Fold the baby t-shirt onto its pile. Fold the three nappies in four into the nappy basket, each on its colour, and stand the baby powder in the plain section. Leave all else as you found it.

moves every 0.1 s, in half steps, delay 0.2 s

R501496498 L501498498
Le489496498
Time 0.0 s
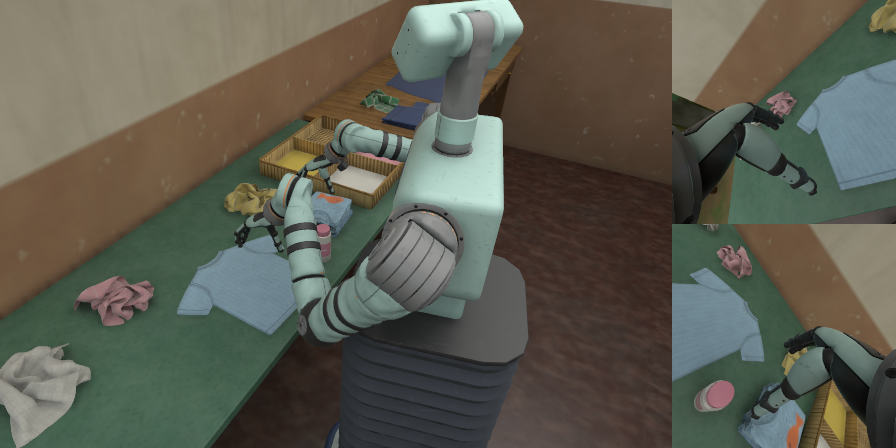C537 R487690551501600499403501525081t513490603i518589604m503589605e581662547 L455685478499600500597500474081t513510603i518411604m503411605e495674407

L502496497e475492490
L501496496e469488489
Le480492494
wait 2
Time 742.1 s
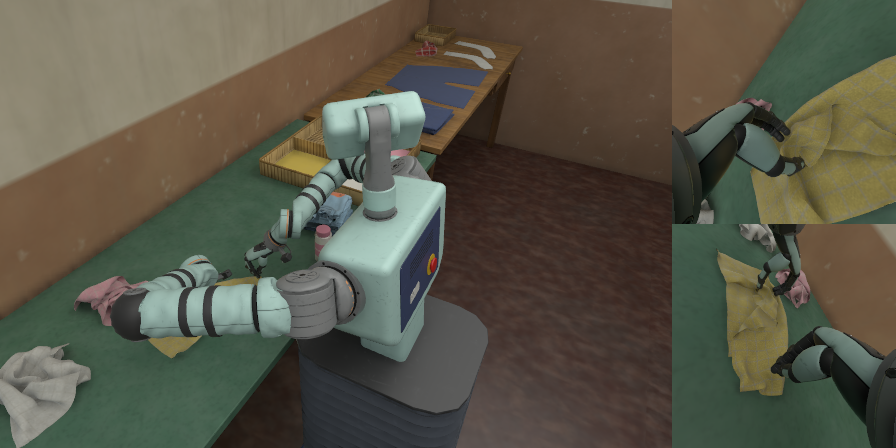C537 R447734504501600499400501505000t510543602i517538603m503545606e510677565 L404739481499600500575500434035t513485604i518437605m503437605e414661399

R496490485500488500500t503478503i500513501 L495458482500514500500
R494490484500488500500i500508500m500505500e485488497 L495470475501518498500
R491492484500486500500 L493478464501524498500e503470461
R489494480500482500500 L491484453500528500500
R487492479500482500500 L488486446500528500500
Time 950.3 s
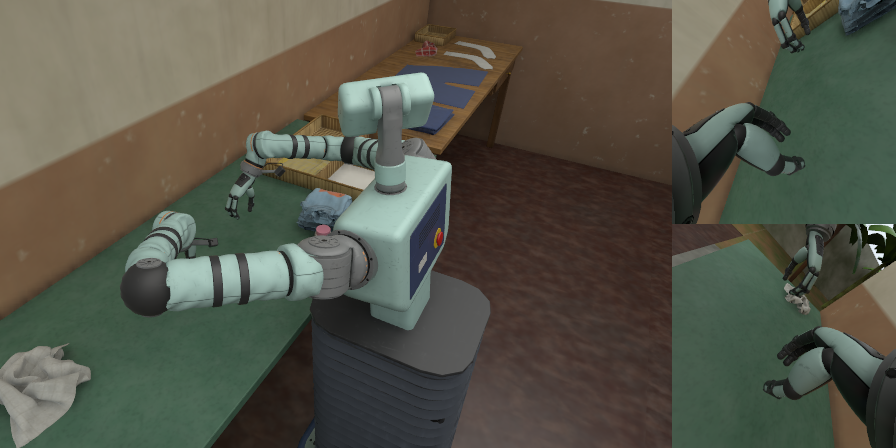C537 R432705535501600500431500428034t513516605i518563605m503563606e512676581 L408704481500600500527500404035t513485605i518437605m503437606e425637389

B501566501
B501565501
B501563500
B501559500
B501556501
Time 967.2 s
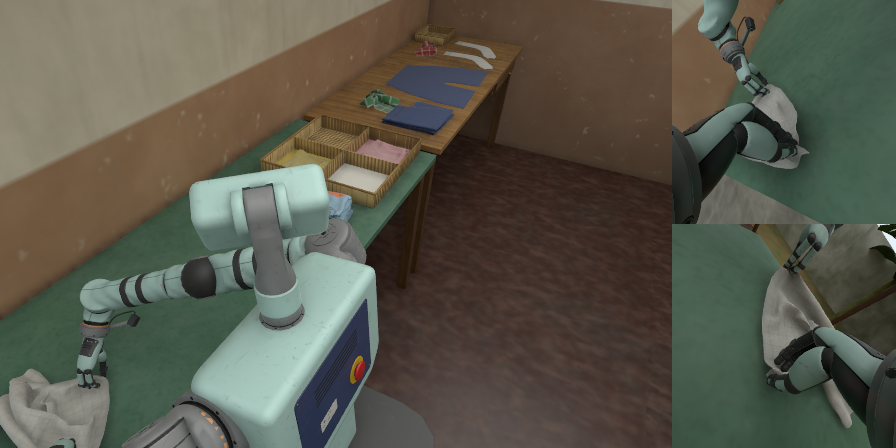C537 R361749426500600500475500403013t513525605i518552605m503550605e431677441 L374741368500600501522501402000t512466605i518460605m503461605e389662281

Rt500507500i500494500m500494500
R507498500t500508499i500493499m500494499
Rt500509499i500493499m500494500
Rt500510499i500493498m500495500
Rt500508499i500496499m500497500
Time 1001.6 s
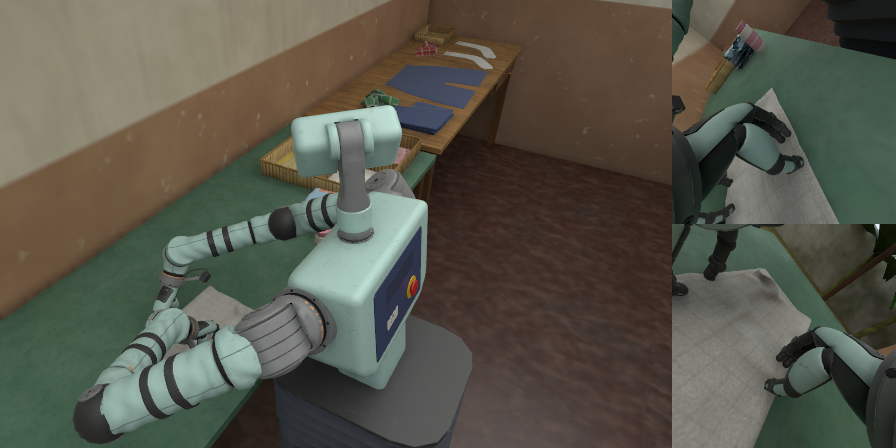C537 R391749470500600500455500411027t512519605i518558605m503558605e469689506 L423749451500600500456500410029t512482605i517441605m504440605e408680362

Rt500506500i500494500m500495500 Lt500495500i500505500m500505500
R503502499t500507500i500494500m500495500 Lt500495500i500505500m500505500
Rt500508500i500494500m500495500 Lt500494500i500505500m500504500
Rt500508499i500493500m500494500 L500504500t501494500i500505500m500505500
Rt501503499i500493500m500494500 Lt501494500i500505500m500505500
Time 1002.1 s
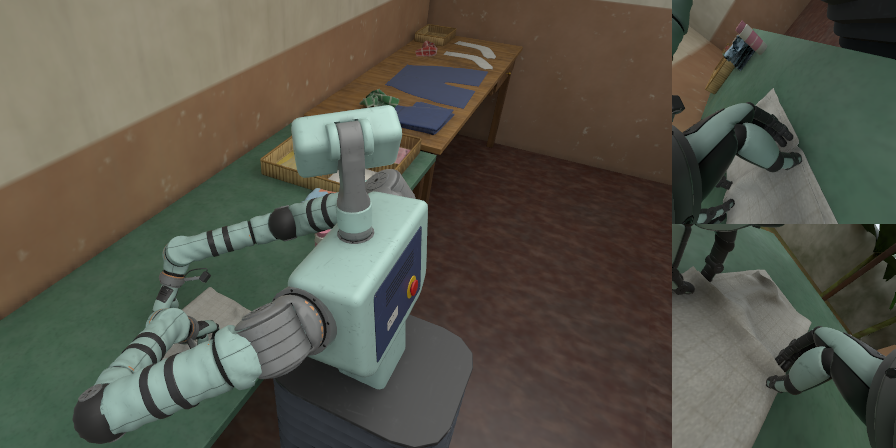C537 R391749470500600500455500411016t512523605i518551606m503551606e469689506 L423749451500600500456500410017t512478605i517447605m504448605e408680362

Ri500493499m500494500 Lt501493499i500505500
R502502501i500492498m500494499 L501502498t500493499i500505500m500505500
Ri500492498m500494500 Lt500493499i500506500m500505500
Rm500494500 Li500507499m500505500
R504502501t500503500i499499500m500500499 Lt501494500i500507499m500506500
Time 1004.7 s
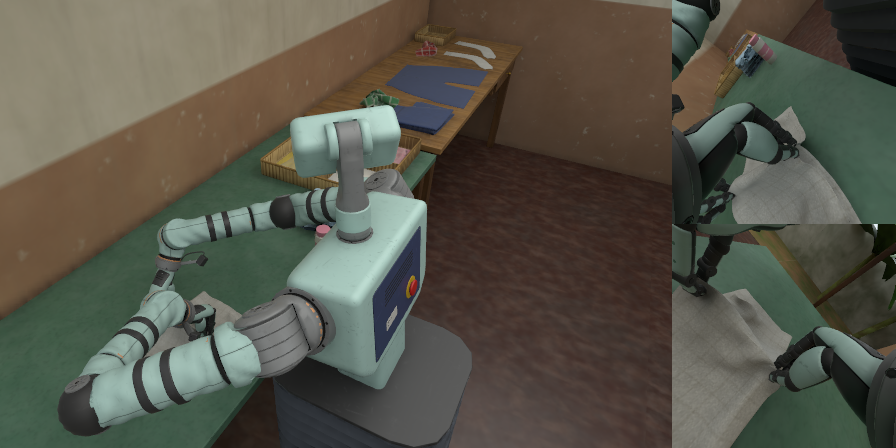C537 R392734470501600500455501411000t513530604i518541605m502540605e469684513 L423734452500600501456501410000t513470605i518458605m501459605e405671361

R505456503 L504458505
R505456503 L507456505
R503456502 L507454505
R503454502 L505454506498502499500
R505454503500502500500 L507456507
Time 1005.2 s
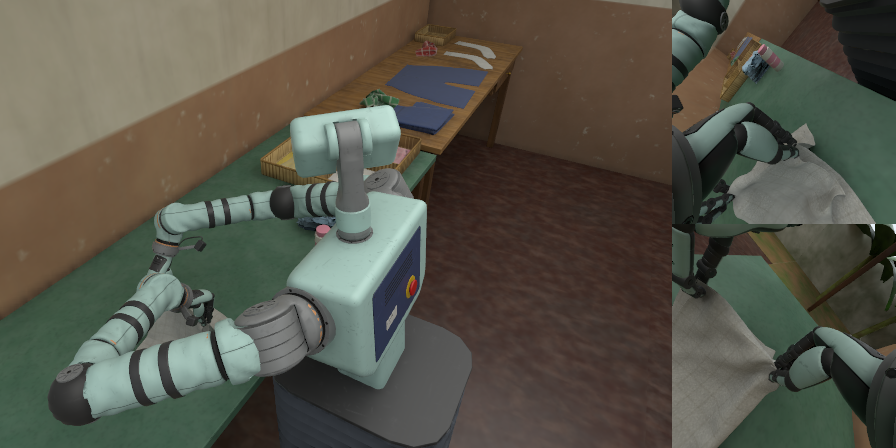C537 R392722471501600500455501411000t513530604i518541605m504540606e469679517 L424722453500600501455501411000t513470605i518458605m501459605e404665361

R505454506 L509456508
R506454509 L509456508
R506456509 L508458510500502500500
R508458510 L507458512
R508458510 L507458512
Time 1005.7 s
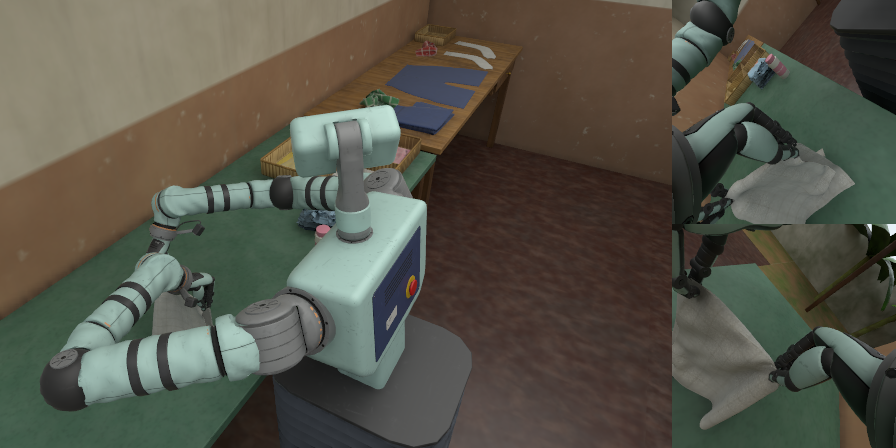C537 R393710472501600500454501411000t513530604i518541605m504540606e469673520 L425711455501600500455501411000t513470605i518458605m501459605e402658363

R508458510500502500500 L508460513
R509458511e503474514 L508460513
R511458512e503474514 L510458514
R513458513e504478512 L510458517
R511458515 L509460518
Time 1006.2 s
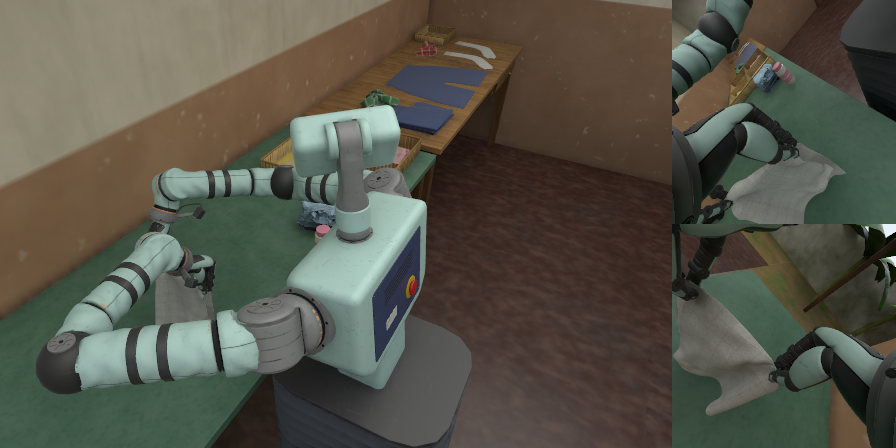C537 R394700475501600500453501411000t513530604i518541605m504540606e469667524 L426700458501600500454500411000t513470605i518458605m501459605e401652366

R512460518 L511462520
R514462519 L514464519
R513462521 L513462521
R513464523 L513462523
R515466527 L515464525
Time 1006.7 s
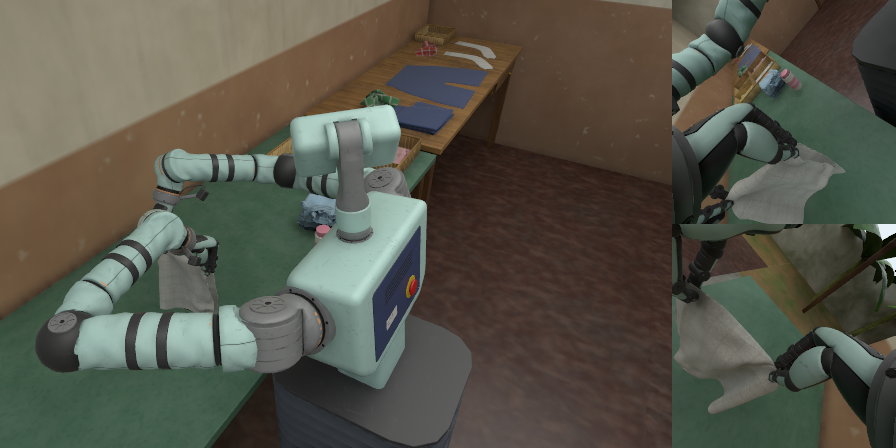C537 R397689479501600500454501411000t513530604i518541605m504540606e471661528 L429690463501600500454500411000t513470605i518458605m501459605e401646372

R516466526 L516466523
R514472522 L515472517
R510480514 L509480511502500501500
R505488506 L505490506
hold
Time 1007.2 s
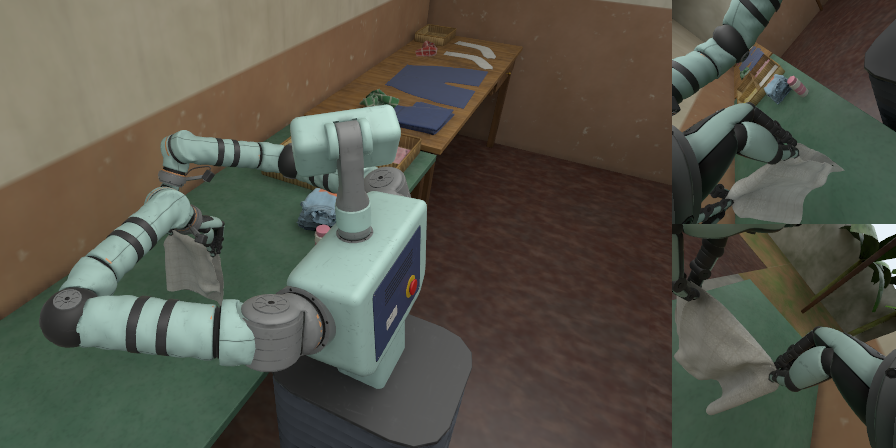C537 R400681486501600500454501411000t513530604i518541605m504540606e474657533 L432681469501600500454500411000t513470605i518458605m501459605e401640379

hold
hold
hold
hold
hold
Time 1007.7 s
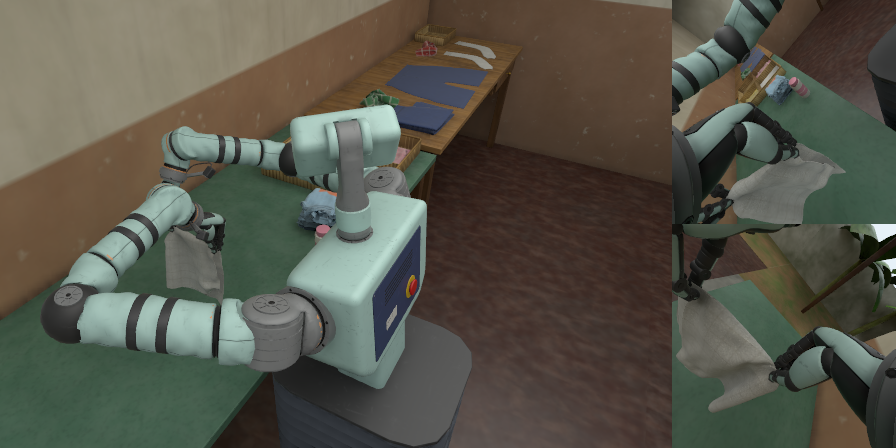C537 R400680487501600500454501411000t513530604i518541605m504540606e474656533 L432680470500600501454501411000t513470605i518458605m501459605e401640380

hold
hold
hold
hold
hold
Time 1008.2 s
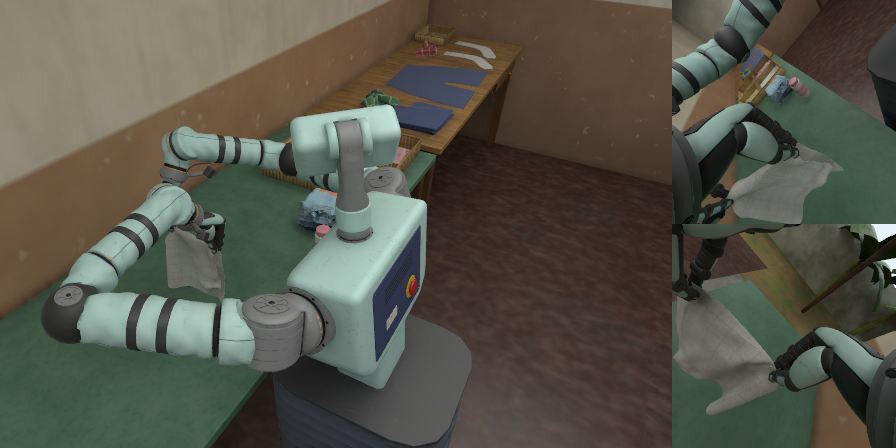C537 R400680487501600500454501411000t513530604i518541605m504540606e474656533 L432680470500600501454501411000t513470605i518458605m502459605e401640380

hold
hold
hold
hold
hold
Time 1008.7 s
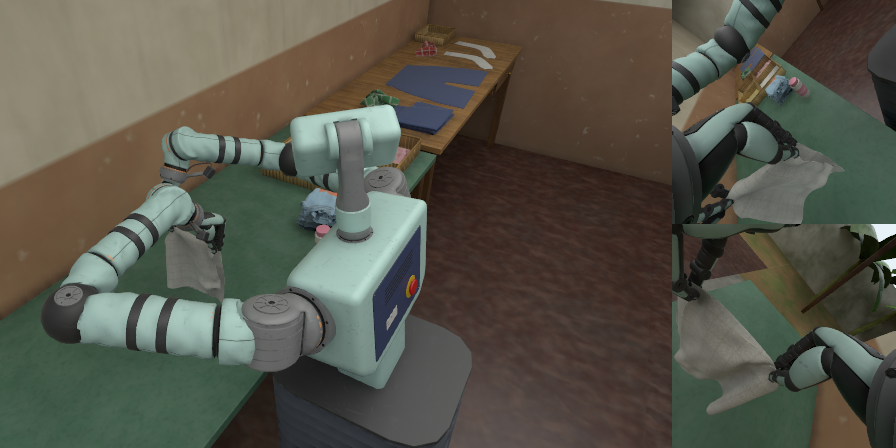C537 R400680487501600500454501411000t513530604i518541605m504540606e474656533 L432680470500600501454501411000t513470605i518458605m502459605e401640380

B500498500
B500495500
B500490500
B500485500
B500480500
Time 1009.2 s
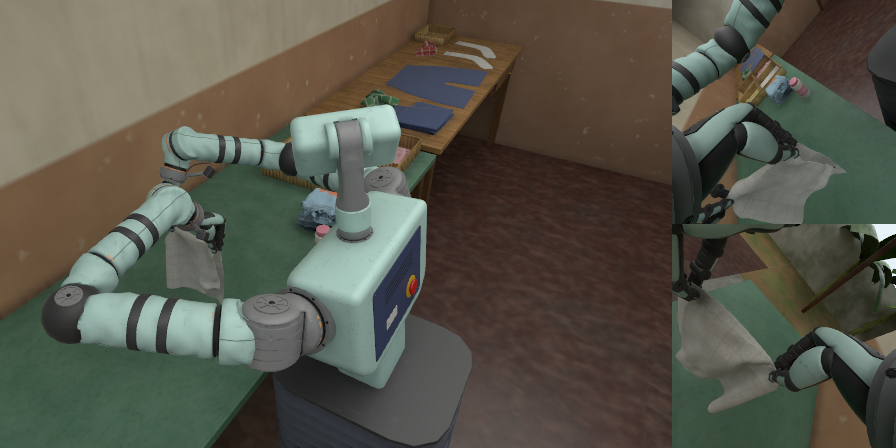C537 R400680487501600500454501411000t513530604i518541605m504540606e474656534 L432680471500600501454501411000t513470605i518458605m502459605e401640380

B500475500
B500470500
B501466500
B501462501
B500458501
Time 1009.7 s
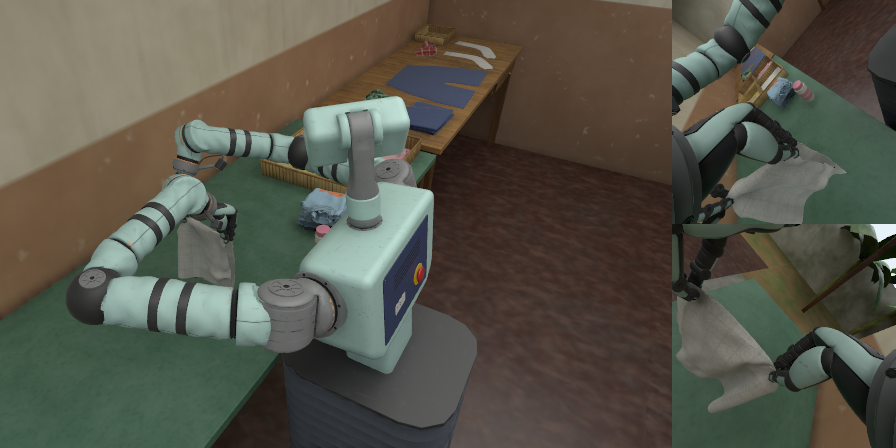C537 R406680498501600500454501411000t513530604i518541605m504540606e480656545 L438680481500600501454501411000t513470605i518458605m502459605e407640391

B500454500
R506496502499500502500 B501450500
B501446500
B500443501
B500440501
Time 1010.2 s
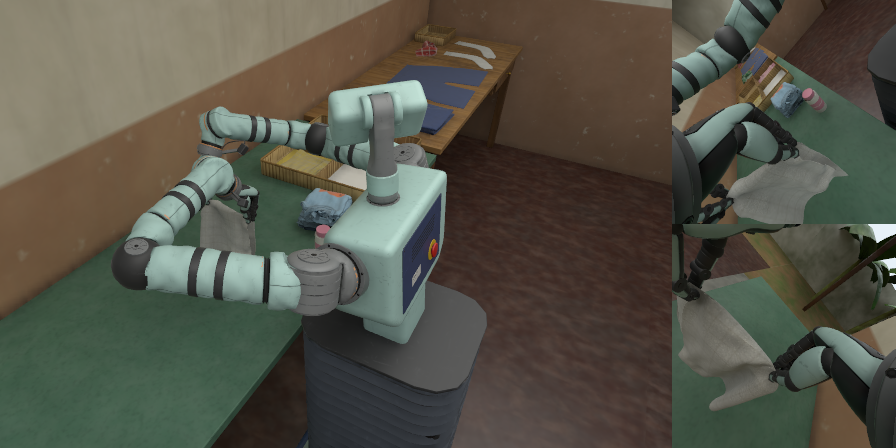C537 R417680519501600500454501411000t513530604i518541605m504540606e491656566 L449680502500600501454501411000t513470605i518458605m502459605e418640412

B501437500
B501435500
B501433501
B501431501
B500429500
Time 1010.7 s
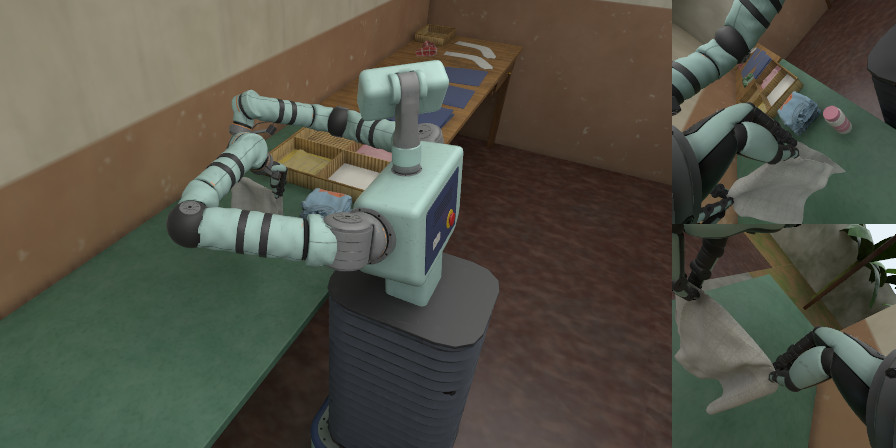C537 R432680549501600500454500411000t513530604i518541605m504540606e506657596 L464680532500600501454501411000t513470605i518458605m502459605e433640442

B500428500
B501427501
B501426501
B500426500
B500426500
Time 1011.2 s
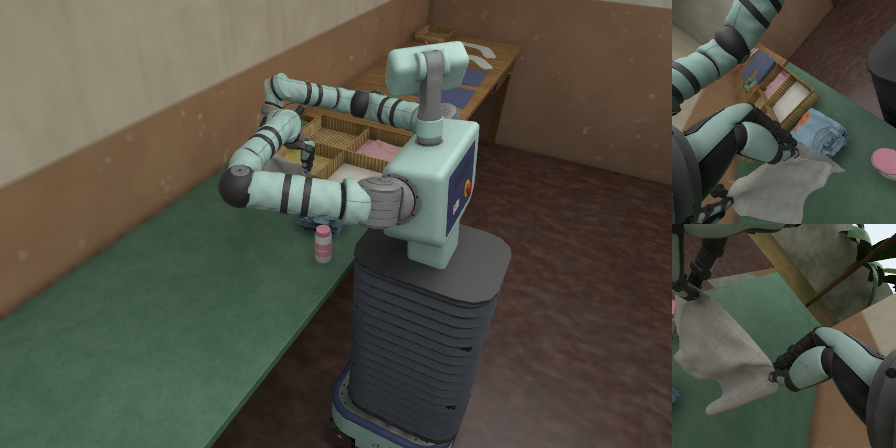C537 R450680584501600500454500411000t513530604i518541605m504540606e524657630 L482680567500600501454501411000t513470605i518458605m502459605e451640476

B501427501
B501427501
B501428500
B501429500
B501431501
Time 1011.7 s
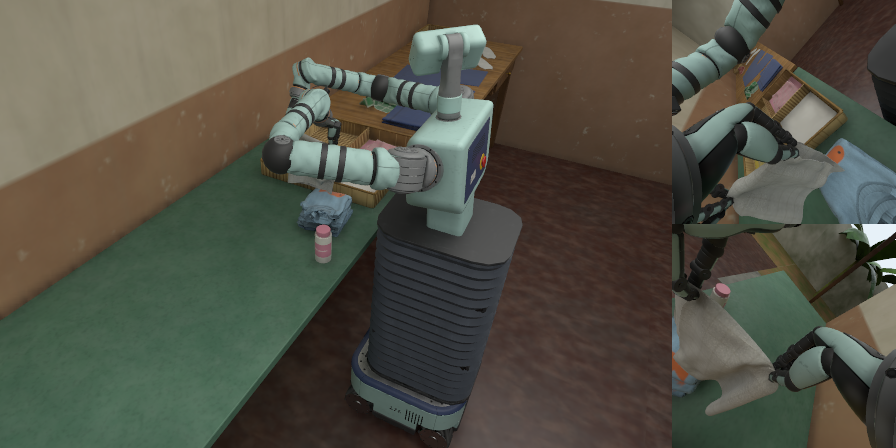C537 R469680620501600500454500411000t513530604i518541605m504540606e542657666 L501680603500600501455501411000t513470605i518458605m502459605e470640512

B500433501
B500435500
B501438500
B501441501
B500444501
